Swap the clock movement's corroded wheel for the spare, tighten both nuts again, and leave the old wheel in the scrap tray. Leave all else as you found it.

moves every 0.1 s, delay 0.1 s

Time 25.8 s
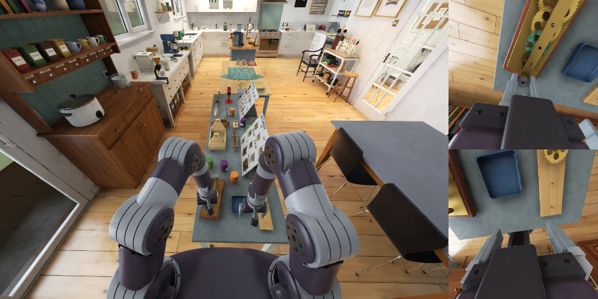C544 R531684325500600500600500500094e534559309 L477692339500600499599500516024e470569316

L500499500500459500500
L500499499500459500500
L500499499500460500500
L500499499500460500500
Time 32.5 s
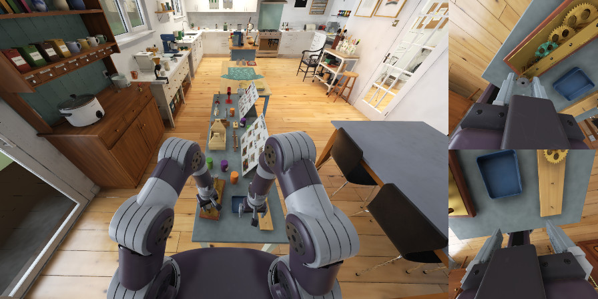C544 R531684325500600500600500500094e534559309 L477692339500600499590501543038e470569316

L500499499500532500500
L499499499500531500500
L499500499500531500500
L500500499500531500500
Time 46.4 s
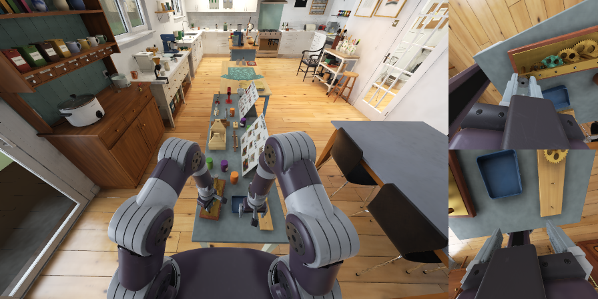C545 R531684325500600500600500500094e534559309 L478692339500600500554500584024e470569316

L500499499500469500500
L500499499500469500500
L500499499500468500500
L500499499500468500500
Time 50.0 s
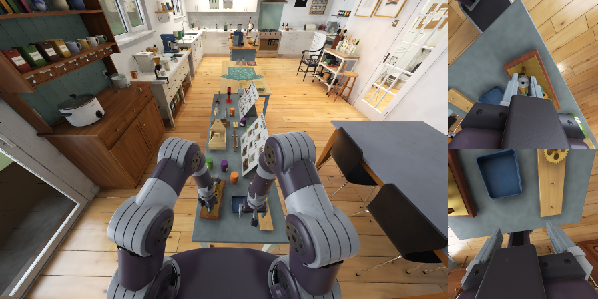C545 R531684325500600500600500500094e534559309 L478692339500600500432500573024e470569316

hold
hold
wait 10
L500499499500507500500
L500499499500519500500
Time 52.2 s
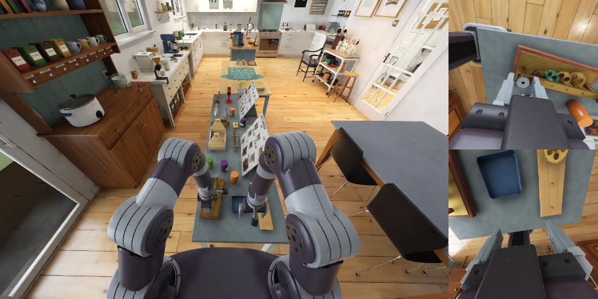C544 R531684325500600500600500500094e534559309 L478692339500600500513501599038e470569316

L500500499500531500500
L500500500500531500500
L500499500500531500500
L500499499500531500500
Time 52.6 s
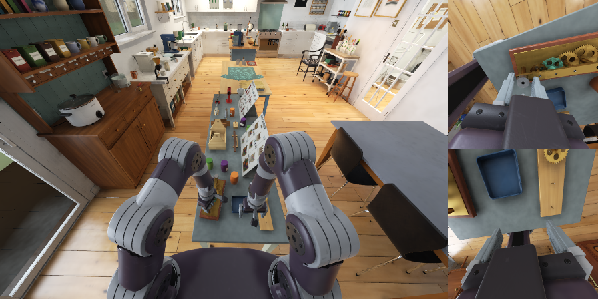C544 R531684325500600500600500500094e534559309 L478692339499600500556501583038e470569316

L500499498500531500500
L500499499499532500500
L500499499499532500500
L499499499500531500500
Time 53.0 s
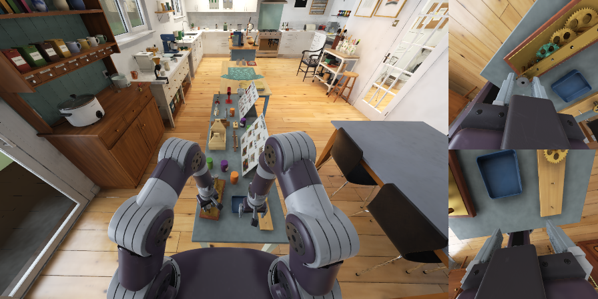C544 R531684325500600500600500500094e534559309 L478692339499600499587501548038e470569316

L499499499500531500500
L500499500500531500500
L500500500500531500500
L500500499500532500500
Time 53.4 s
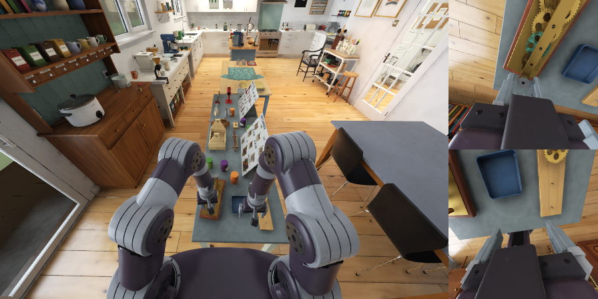C544 R531684325500600500600500500094e534559309 L478692339499600500600501504038e470569316

L500499499500532500500
L500499499500531500500
L500499499500531500500
L500499499500531500500
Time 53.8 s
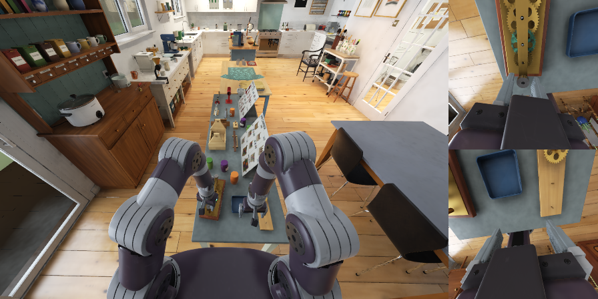C544 R531684325500600500600500500094e534559309 L478692339499600500591501459038e470569316

L500499499500531500500
L500499499500525500500
L500500499500512500500
L500500499500503500500
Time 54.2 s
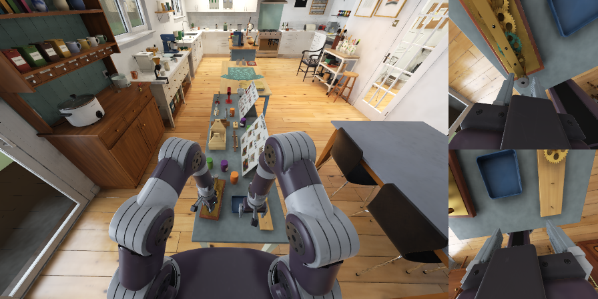C544 R531684325500600500600500500094e534559309 L478692339499600500568501427038e470569316

L499499498
hold
hold
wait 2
L500500499500500500496
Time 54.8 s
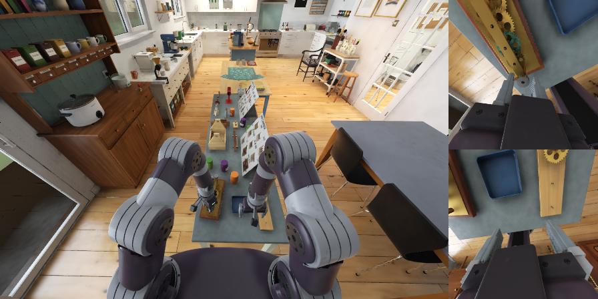C544 R531684325500600500600500500094e534559309 L477692339499600500568501427038e470569316

hold
L500499499500500500496
hold
L500499499500500500496
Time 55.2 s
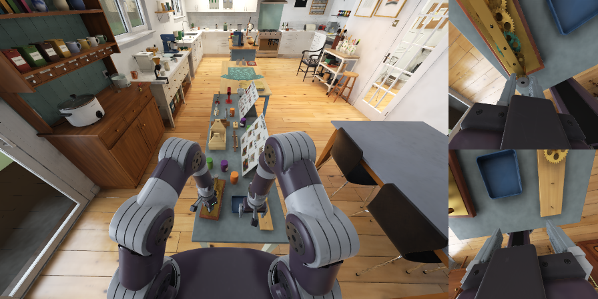C545 R531684325500600500600500500094e534559309 L477692339499600500568501427030e470569316

hold
L500499500500500500496
hold
L500499499500500500496
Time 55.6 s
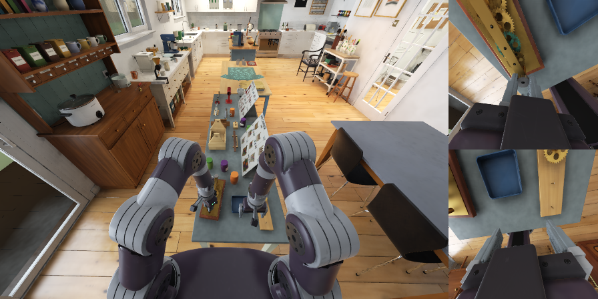C544 R531684325500600500600500500094e534559309 L478692339499600500568500427024e470569316

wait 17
L500499499501491500500
L500499499501475500500
L500499499500464500500
L500499499500460500500
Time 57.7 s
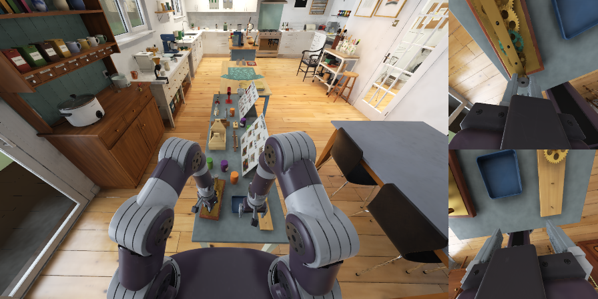C545 R531684325500600500600500500094e534559309 L478692339499600500579501439024e470569316

L500499500500459500500
L500499500500459500500
L500499500501459500500
L500499500501460500500
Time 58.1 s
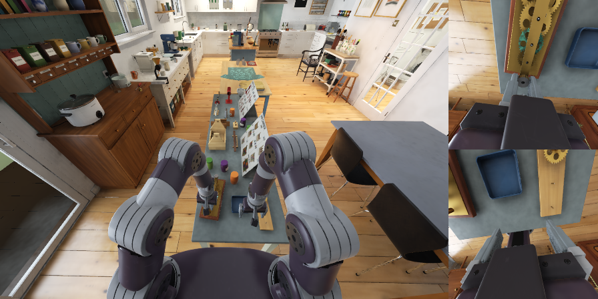C544 R531684325500600500600500500094e534559309 L478692339499600499600501494024e470569316

L500499500501460500500
L500499500500460500500
L500499499500459500500
L500499499501459500500
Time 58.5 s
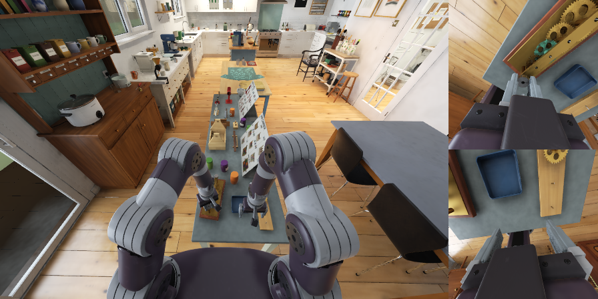C544 R531684325500600500600500500094e534559309 L478692339500600499586501551024e470569316

L500499499501460500500
L500499499500460500500
L500499499500459500500
L500499499500459500500
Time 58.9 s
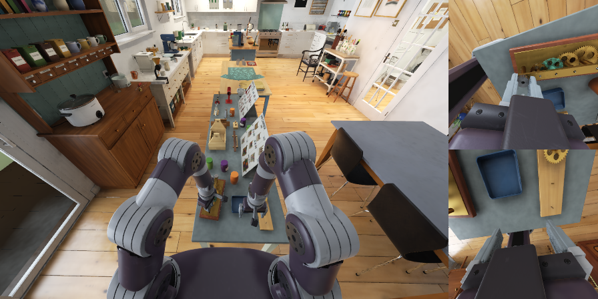C545 R531684325500600500600500500094e534559309 L478692339500600499543501590024e470569315

L500499499500460500500
L500499499500459500500
L500499499500459500500
L499499499500460500500
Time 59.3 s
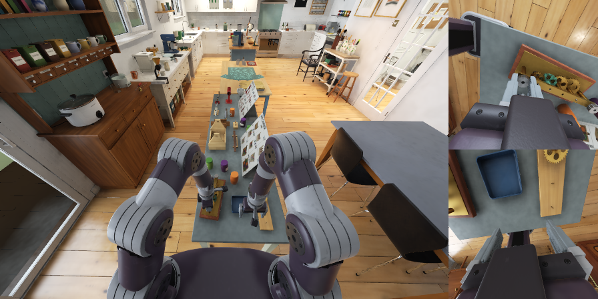C545 R531684325500600500600500500094e534559309 L478692339500600499484501599024e470569315

L499499499500460500500
L500499499500468501500
L500499499500484501500
L500499499500496500500
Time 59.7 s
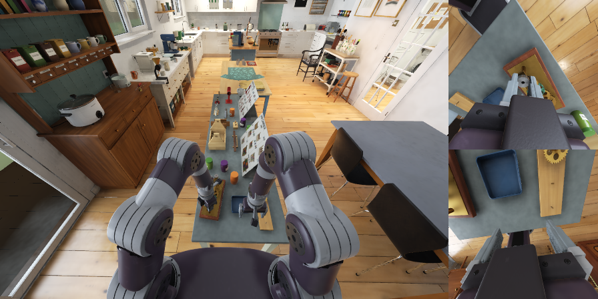C545 R531684325500600500600500500094e534559309 L478692339500600500434501576024e470569316

hold
hold
hold
L500499499500500500500
hold
L500498499
hold
L500499499
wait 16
L500499499500500500514
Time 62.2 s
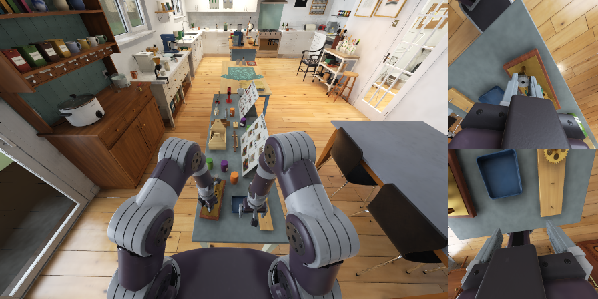C545 R531684325500600500600500500094e534559309 L478692339500600499432500573024e470569316

hold
hold
hold
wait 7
L500499499500507500500
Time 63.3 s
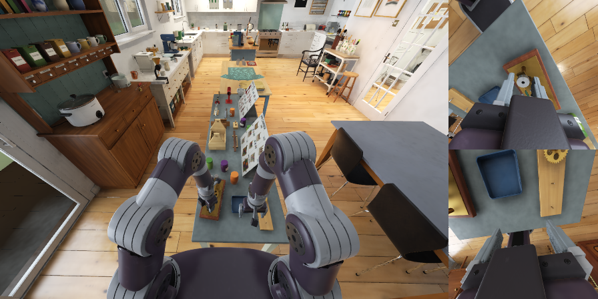C544 R531684325500600500600500500094e534559309 L478692339500600499432500573038e470569316

L500499499500519500500
L499499499500528500500
L499500499500531500500
L500500499500532500500
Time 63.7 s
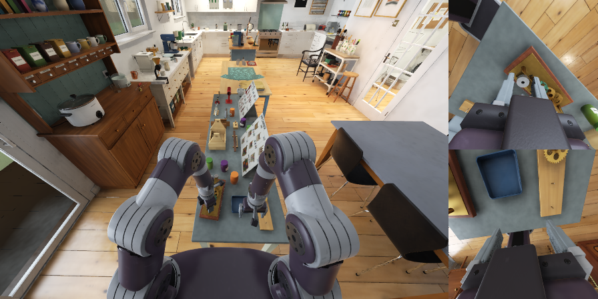C544 R531684325500600500600500500094e534559309 L478692339500600499456501590038e470569316

L500499499500532500500
L500499499500531500500
L500499499500531500500
L500499499500531500500
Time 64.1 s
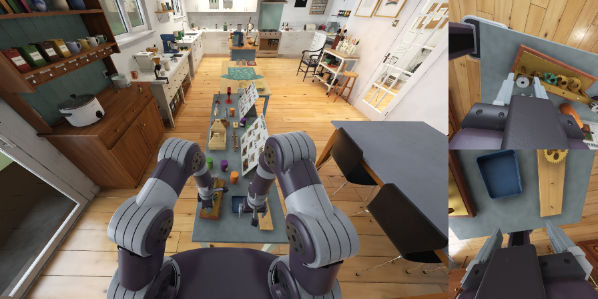C545 R531684325500600500600500500094e534559309 L478692339499600499501501600038e470569316

L499499499500531500500
L499500499500532500500
L500500499500531500500
L500499499500531500500
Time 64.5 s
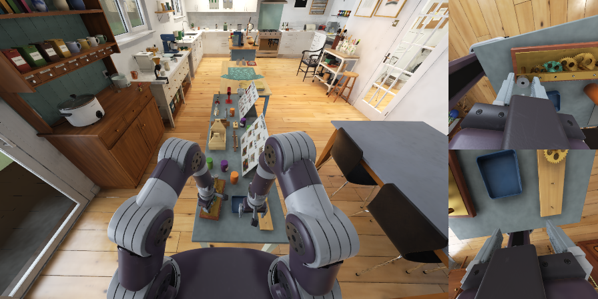C544 R531684325500600500600500500094e534559309 L478692339499600500546501589038e470569316

L500499499500531500500
L500499499500532500500
L500499499500531500500
L499499499500531500500
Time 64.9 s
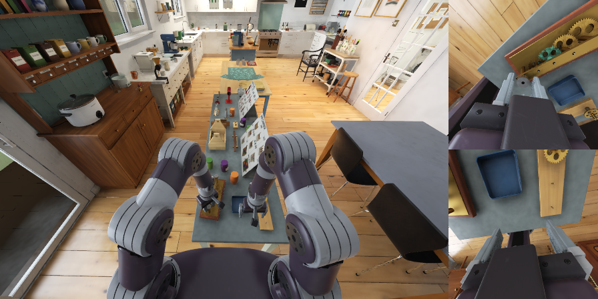C544 R531684325500600500600500500094e534559309 L478692339499600500581501558038e470569316

L499499499499531500500
L500499499499532500500
L500499500500532500500
L500500499500531500500
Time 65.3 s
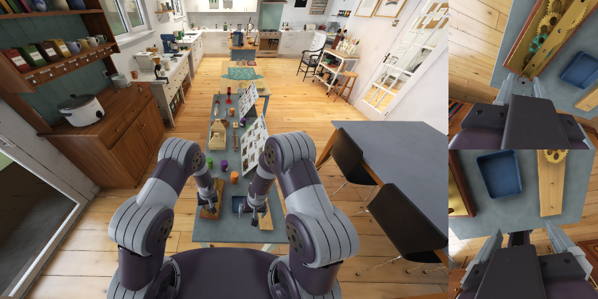C544 R531684325500600500600500500094e534559309 L478692339499600500599501516038e470569316

L500500499500531500500
L500499499500531500500
L500499499500532500500
L500499499500531500500
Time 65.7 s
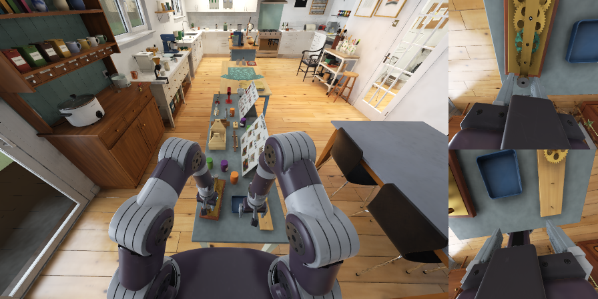C544 R531684325500600500600500500094e534559309 L478692339499600500595501470038e470569316

L500499499500531500500
L500499499500531500500
L500499499500524500500
L500500499500512500500
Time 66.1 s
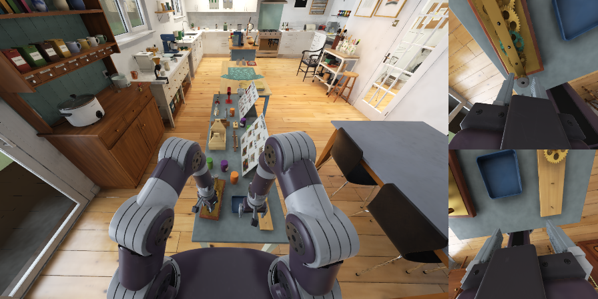C544 R531684325500600500600500500094e534559309 L478692339499600500573501431038e470569316

hold
hold
L499499499500500500500
hold
hold
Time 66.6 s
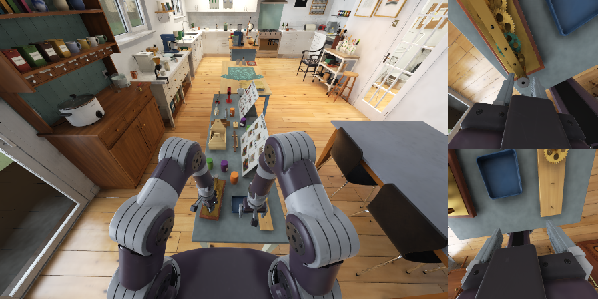C545 R531684325500600500600500500094e534559309 L477692339499600500568501427038e470569316

L500499499
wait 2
L500499499500500500496
hold
L500499499500500500496
hold
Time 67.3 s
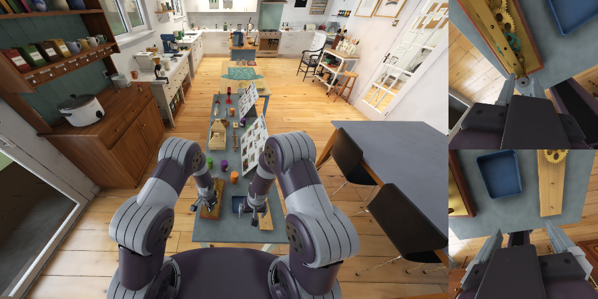C544 R531684325500600500600500500094e534559309 L478692339499600500568500427034e470569316

L500499499500500500496
hold
L500500499500500500496
hold
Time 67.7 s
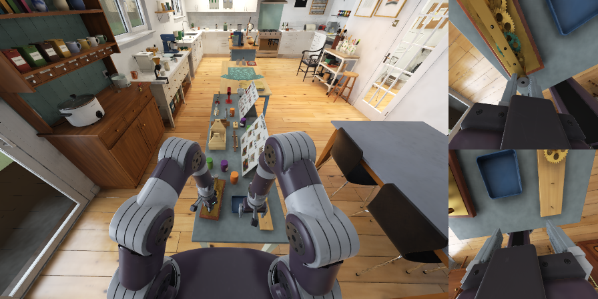C544 R531684325500600500600500500094e534559309 L478692339499600500568500427026e470569316

L500500499501500500496
hold
hold
hold
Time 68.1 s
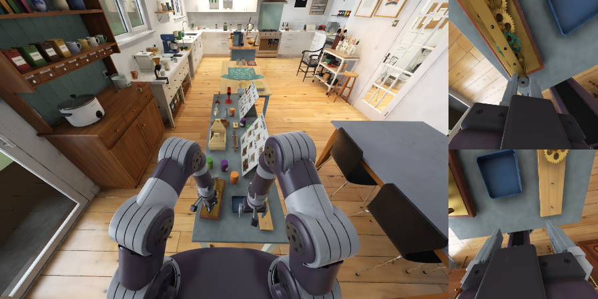C544 R531684325500600500600500500094e534559309 L478692339499600500568501427024e470569316

L500499499
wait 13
L500499499500491500500
L500499499500475500500
L500499499500464500500
L500499499500460500500
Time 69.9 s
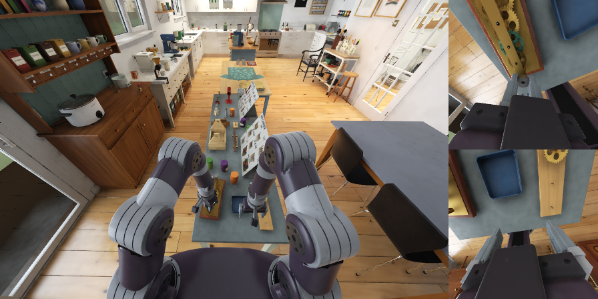C545 R531684325500600500600500500094e534559309 L478692339499600500579501439024e470569316

L500499499500459500500
L500499499500459500500
L500499499500460500500
L500499499500460500500
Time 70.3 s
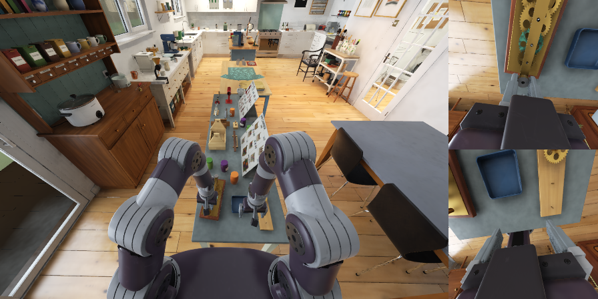C545 R531684325500600500600500500094e534559309 L478692339499600500600501494024e470569315

L500499499500459500500
L500499499500459500500
L500499500501459500500
L500499500501460500500
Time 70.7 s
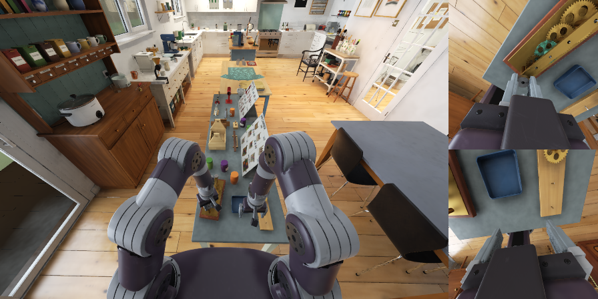C545 R531684325500600500600500500094e534559309 L478692339499600499586501552024e470569315

L500499500500460500500
L500499499500459500500
L499499499501460500500
L499499499501460500500
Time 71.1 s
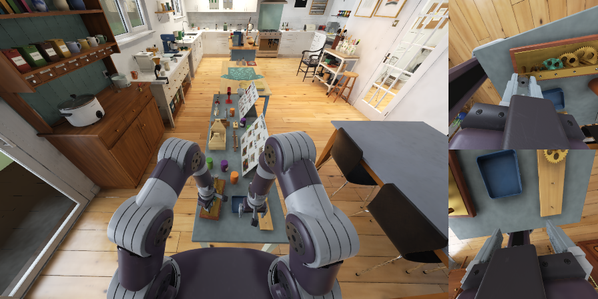C544 R531684325500600500600500500094e534559309 L478692339500600499542501591024e470569316

L499499499500459500500
L500499499500459500500
L500499499500460501500
L500499499500460501500
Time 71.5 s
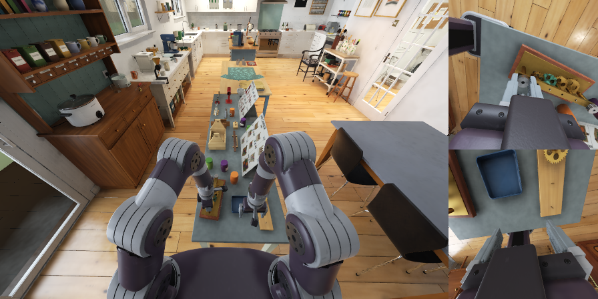C544 R531684325500600500600500500094e534559309 L478692339500600499483501599024e470569315

L500499499500459500500
L500499499501468500500
L500499499501484500500
L500499499500496500500
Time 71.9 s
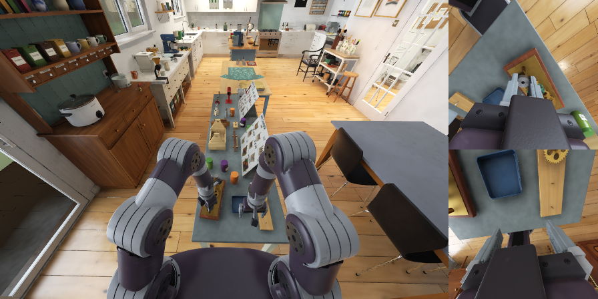C545 R531684325500600500600500500094e534559309 L478692339500600499434500576024e470569315

hold
hold
L500499499500500500500
hold
L500498499
hold
L500499499
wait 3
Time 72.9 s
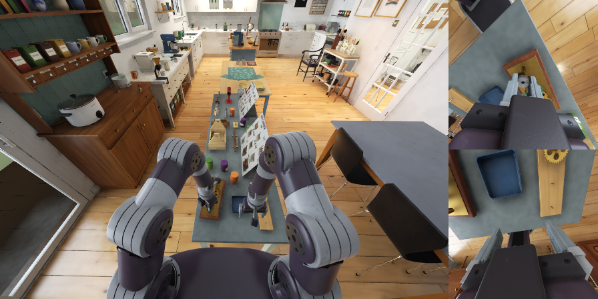C545 R531684325500600500600500500094e534559309 L478692339500600499432500573024e470569315

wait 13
L500499499500500500515
L500499499500500500514
hold
hold
hold
